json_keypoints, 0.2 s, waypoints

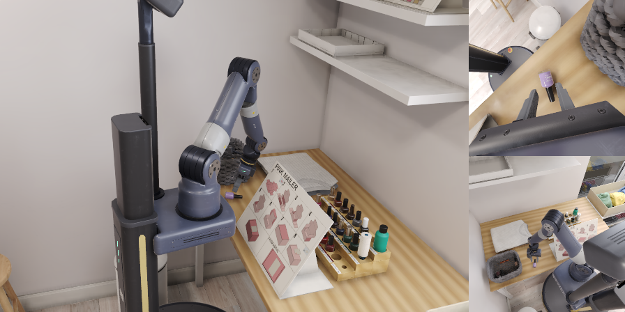R 327 238 62, -29 14 -95, 55 83 -5, 38. Base. Camera -482 -1271 1034, 42 80 -44, 89 -45 4
{"arm": {"points": [362.5, 220.6, 174.9, 311.3, 213.6, 62.8, 343.1, 261.5, 60.2]}, "base": [0.0, 0.0, 0.000]}

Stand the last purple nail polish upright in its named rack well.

{"arm": {"points": [382.8, 209.0, 166.7, 318.4, 210.6, 61.1, 351.1, 260.7, 58.8]}, "base": [0.1, 0.0, 0.000]}
